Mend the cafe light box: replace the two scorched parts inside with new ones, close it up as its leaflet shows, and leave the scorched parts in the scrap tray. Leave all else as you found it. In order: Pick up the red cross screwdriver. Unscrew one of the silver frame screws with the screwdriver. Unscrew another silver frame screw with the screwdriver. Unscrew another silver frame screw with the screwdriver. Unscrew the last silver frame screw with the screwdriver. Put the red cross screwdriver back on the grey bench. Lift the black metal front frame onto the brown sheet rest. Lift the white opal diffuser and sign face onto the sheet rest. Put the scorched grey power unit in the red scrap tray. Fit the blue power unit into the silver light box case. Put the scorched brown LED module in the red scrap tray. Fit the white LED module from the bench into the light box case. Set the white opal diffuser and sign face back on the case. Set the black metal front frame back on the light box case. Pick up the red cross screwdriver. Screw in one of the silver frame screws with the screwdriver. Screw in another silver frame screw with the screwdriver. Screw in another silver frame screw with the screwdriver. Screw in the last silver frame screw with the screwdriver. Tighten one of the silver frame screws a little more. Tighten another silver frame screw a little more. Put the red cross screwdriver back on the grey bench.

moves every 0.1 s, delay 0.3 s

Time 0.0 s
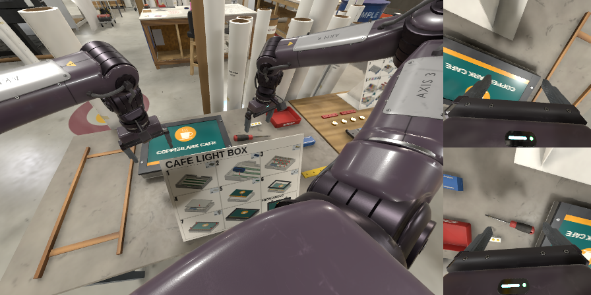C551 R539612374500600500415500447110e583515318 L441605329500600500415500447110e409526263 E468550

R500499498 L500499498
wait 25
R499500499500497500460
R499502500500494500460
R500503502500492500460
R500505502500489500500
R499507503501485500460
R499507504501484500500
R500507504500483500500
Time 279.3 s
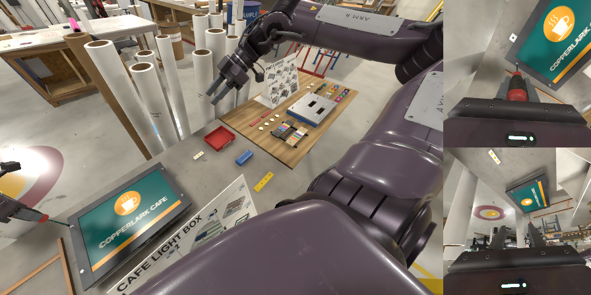C551 R490570360433571477532500405046e592523316 L355624283501600500594499467029e379531215 E468550

L501500499
L501501499
L501502499
L501503499
L501504499
L500503499
L500502499
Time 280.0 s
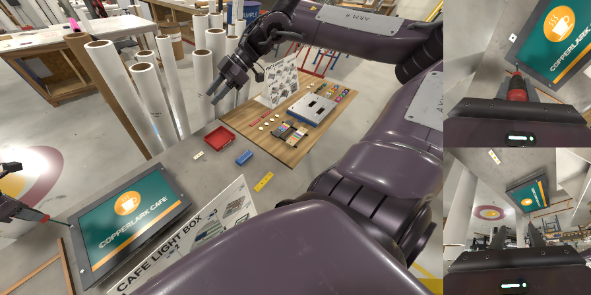C551 R490570360433570477532500405046e592523316 L355625283501600500595499467029e379531216 E468550

L501502499501500500500
L501502499501496500500
L500501499501491500500
L500501499501483500500
L500501500500476500500
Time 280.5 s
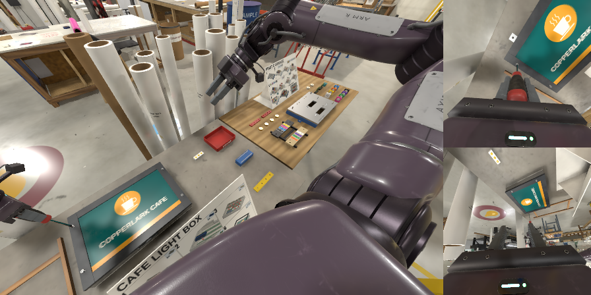C551 R490570360433570477532500405046e591523316 L355626283500600500595500470029e378532216 E468550

L501501500500468500500
L501501499501461500500
L501501499501455500500
L500501499501450500500
L500501499501448500500
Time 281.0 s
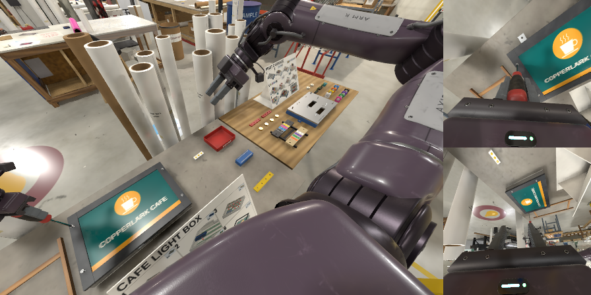C551 R490570361433570477532500405046e591522316 L355626283500600500596500528029e378535215 E468550

L500501499501448500500
L500501500501448500500e499505502
L500501500501448500500
L500501500501448500500e500502503
L500501500501448500500
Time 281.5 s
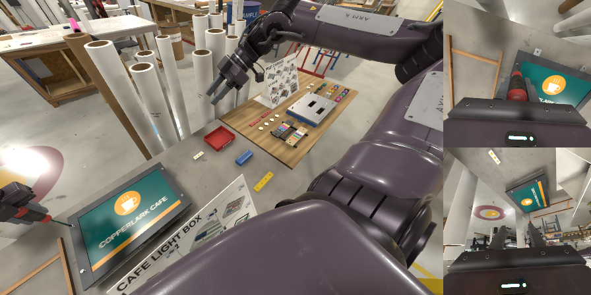C551 R490570361433570477532500405046e591523316 L355626283500600500540500592029e377539215 E468550

L500502500501448500500e500503502
L500502499501448500500e501498502
L500502499501448500500
L500502499501448500500e499504501
L499502499501447500500e500499502
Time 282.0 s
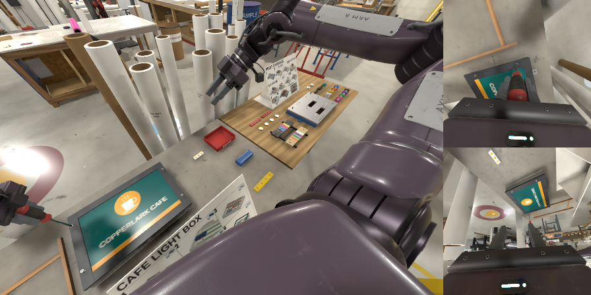C551 R490570361433570477532500405046e591522316 L355626283500600500446500584029e377538215 E468550

L499502499501448500500
L500502499501448500500
L500502499501448501500e500500502
L500501499501448500500
L500501499501449500500e500501502
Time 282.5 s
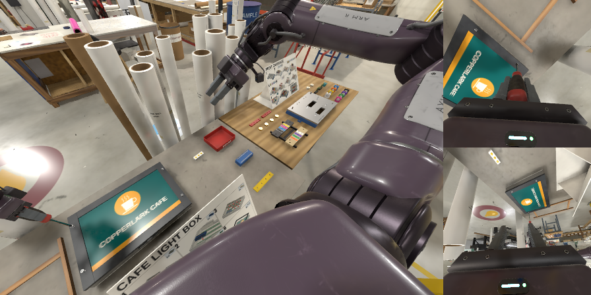C551 R490570361433570477532500405046e591523316 L355626283500600500400500502029e376540215 E468550

L500501499501452500500e501498502
L501501499501457500500
L501501499501465501500
L501501499500472500500
L500502499501480500500e500501503
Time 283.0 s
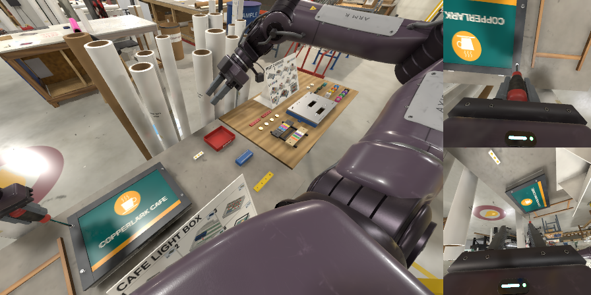C551 R490569361433570477532500405046e591522316 L355626283500600500437500422029e377539214 E468550

L501502498501487500500
L501502498501493500500
hold
hold
L500499499
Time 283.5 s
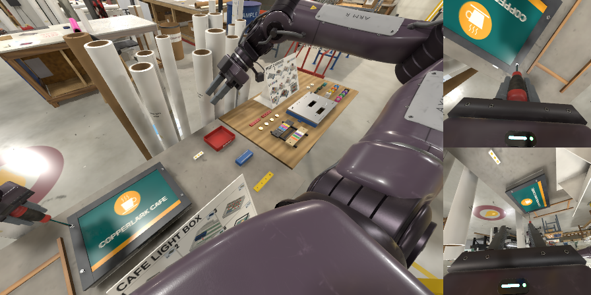C551 R490569361433570477532500405046e591522316 L355626283500600500467500406029e376540214 E468550

L500497499
L500494499
L501493499
L501495499500504501500
L501498499500510501500
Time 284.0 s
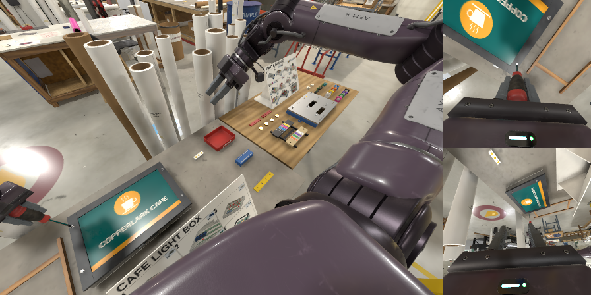C551 R490569360433571477532500405046e592522316 L355625283500600500467501406029e377539213 E468550

L501499499500517500500
L501499499500524500500
L500499499500531500500
L500499499500538500500e502493506
L501499499500545500500
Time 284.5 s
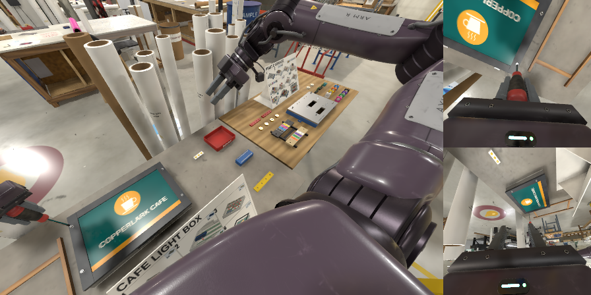C551 R490569360433570477532500405046e592522316 L355624283500600500445500417029e377539213 E468550

L501499499500549500500
L501500499500551501500
L501499500500551501500e503492507
L501499499500551500500
L501499499500552500500
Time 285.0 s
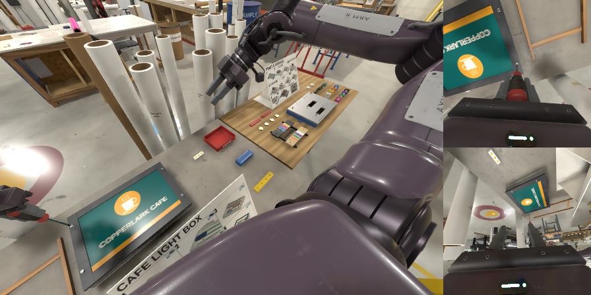C551 R490570360433570477532500405046e592522316 L355624283500600500400500497029e377536214 E468550

L501500499500552500500e503492506
L501499499500551500500
L501499499501551500500e501499504
L501500499501551501500
L501499498500551501500e500502503
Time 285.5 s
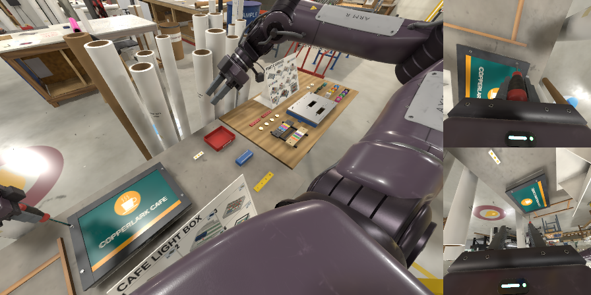C551 R490570360433571477532500405046e592522316 L355624283500600500434500575029e379531216 E468550

L501498499500551500500
L501499499500552500500e500502504
L501499499500552500500
L501499498500551500500e500501503
L501498498501551500500
